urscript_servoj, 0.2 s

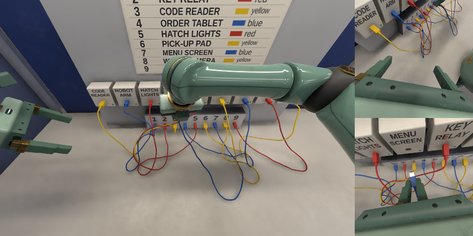R joints 102 20 -85 112 103 -112 121, 501 -23 192, 47 5 -88, 11 -99 0, 14. L joints 73 90 -54 126 135 -73 -10, 417 286 220, 29 -58 -77, -90 -45 0, 110. Torso joints 278. Base. Head -3 44. Camera 173 -4 497, 72 -4 -70, -5 -100 0
servoj([1.7820, 0.3503, -1.4857, 1.9549, 1.7905, -1.9602, 2.1074]) # right
rq_move(222) # right
servoj([1.2787, 1.5685, -0.9507, 2.2044, 2.3517, -1.2673, -0.1805]) # left
rq_move(0) # left
set_torso([0.278])
set_base([0.000, 0.000, 0.0000])
set_head([-0.0531, 0.7694])

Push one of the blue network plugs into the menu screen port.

servoj([1.8047, 0.2979, -1.5097, 1.8475, 1.8030, -1.9717, 2.1654]) # right
rq_move(255) # right
